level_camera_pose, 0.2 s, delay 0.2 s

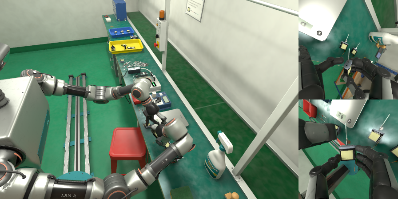R 40 761 558, -29 83 47, 69 52 -50, 35, tips 0 -26 144, 23 26 146, 0 27 146, -23 26 146. L 64 746 619, 49 82 -31, 60 -57 -56, 19, tips 0 19 129, 23 -101 131, 0 -18 130, -23 -101 131. Base. Camera 1639, 0 67 74, 100 0 0
R510690390471583547569552450035t500500500i500500500m500500500r500500500 L516686405549582469560443444019t500500500i500500500m500500500r500500500 B500500500

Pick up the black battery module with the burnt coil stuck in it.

R510690390471583547569552450020t500531486i500481494m500480494r500482495 L518689404549581469560442445004t500492496i500501501m500512494r500501501
